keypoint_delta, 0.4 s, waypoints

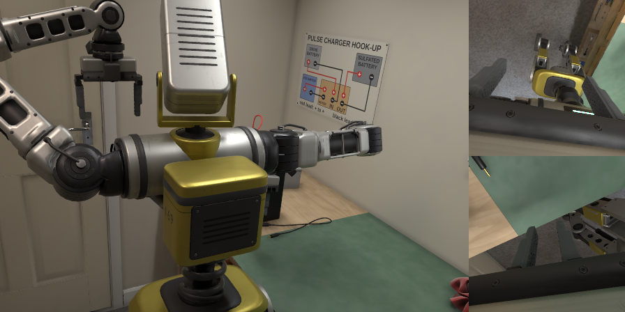R 130 590 1088, -3 97 -22, 32 -20 -93, 28. L -265 237 855, 0 100 0, 89 0 45, 110. Base. Camera 754, 3 35 93, 100 -7 0

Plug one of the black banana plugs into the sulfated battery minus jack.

R537532527463483441470468449 L500500500 B500500500
